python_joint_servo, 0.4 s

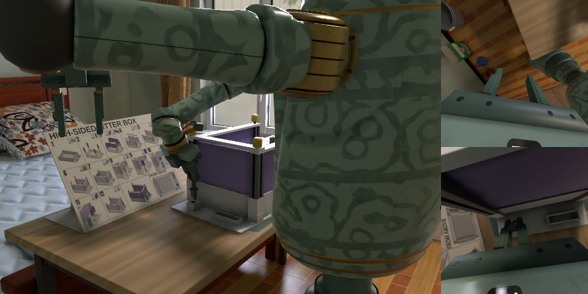R joints 86 22 -111 74 -140 114 -56, 493 -245 893, -13 -49 -86, -97 26 0, 12. L joints 102 53 -84 109 140 -123 52, 441 249 1131, 0 0 -100, -75 -66 0, 51. Torso joints 381. Base. Camera -84 774 1265, 42 -88 -23, -90 -43 0
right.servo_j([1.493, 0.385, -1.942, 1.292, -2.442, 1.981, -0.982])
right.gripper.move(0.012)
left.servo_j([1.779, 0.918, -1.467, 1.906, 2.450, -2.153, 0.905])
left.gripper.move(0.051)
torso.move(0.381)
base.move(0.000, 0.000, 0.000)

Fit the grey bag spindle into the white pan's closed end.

right.servo_j([1.487, 0.382, -1.941, 1.282, -2.441, 1.976, -0.983])
right.gripper.move(0.000)
